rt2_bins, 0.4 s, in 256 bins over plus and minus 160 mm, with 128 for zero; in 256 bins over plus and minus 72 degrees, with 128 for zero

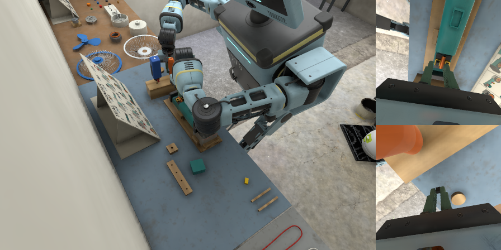R 326 -339 48, 0 0 -100, 96 -26 0, 11. L 342 -105 98, 0 0 -100, 99 14 0, 25. Base. Camera 633 588 861, -25 -54 -81, -92 39 3

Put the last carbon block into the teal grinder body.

0 128 128 187 128 128 128 234 128 167 161 128 128 124 197 128 128 128
